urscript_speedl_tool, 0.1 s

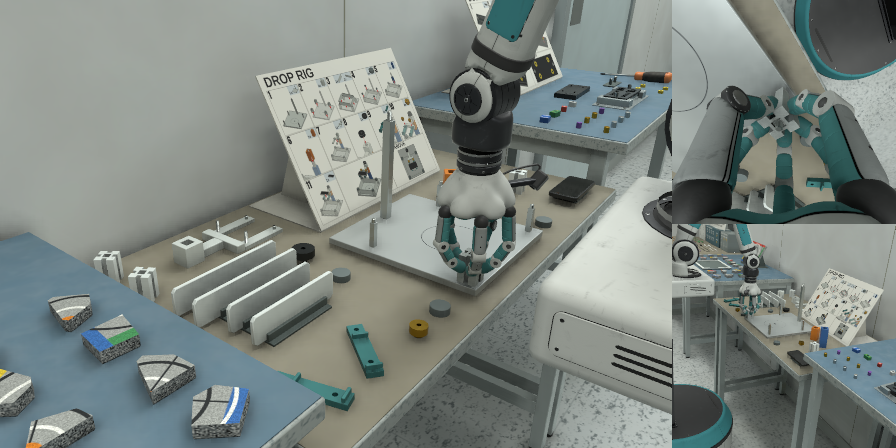R 198 421 770, 3 100 3, -61 4 -79, 19, tips 0 -21 145, 18 -6 146, 9 13 145, -9 13 145, -20 -6 145. Base. Camera 471, 0 42 91, 100 0 0

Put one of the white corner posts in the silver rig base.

speedl(in_tool([0.000, 0.000, 0.000, 0.00, 0.00, 0.00]), a=5)
rq_move(222)
set_thumb([0.000, -0.048, 0.021])
set_index([0.081, -0.025, 0.036])
set_middle([0.023, 0.055, 0.026])
set_ring([-0.024, 0.055, 0.026])
set_little([-0.071, -0.021, 0.031])
set_base([0.000, 0.000, 0.00])
